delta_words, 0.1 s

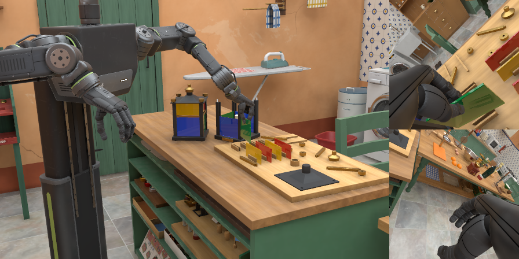R -188 271 959, 0 100 0, 98 0 -17, 40, tips 13 13 104, 18 66 105, 3 66 106, -10 66 102, -23 68 92. L 194 437 1708, 0 100 1, -93 0 -36, 0, tips 12 -32 105, 20 -42 106, 5 -45 105, -8 -35 48, -18 -35 44. Base. Camera 572, -1 26 96, 100 3 0

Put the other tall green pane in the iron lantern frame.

R right 0 open 1t500500500i500500500m500500500r500501500l500500500 L right 8 up 30 away 21 cw 5 open 1t503487495i499505498m500505497r500500500l500500500 B500500500
